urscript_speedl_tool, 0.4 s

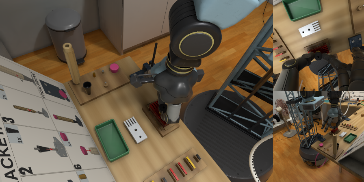R 112 507 292, 0 100 1, -14 -1 99, 20, tips 0 -23 176, 30 110 168, 0 20 177, -30 111 167. Camera 578, 6 83 56, 100 -7 0

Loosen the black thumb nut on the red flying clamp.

speedl(in_tool([0.004, 0.000, -0.001, 0.00, 0.00, -2.05]), a=5)
rq_move(247)
set_thumb([0.000, 0.000, 0.000])
set_index([0.000, -0.021, 0.013])
set_middle([0.000, 0.000, 0.000])
set_ring([0.000, -0.024, 0.013])
